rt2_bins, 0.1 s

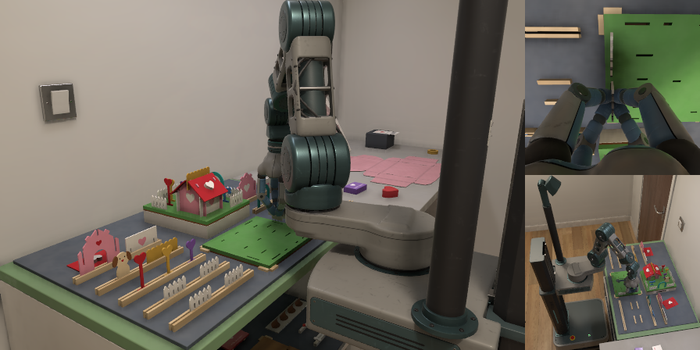R 432 -173 63, 0 2 -100, 71 71 1, 3, tips 0 -11 156, 11 0 156, 0 11 157, -11 0 155. Base. Camera -152 761 470, 54 -80 -27, -83 -56 0

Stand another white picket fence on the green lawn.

0 128 128 127 128 128 128 255 128 128 128 128 128 128 128 128 128 128 128 128 128 128 128
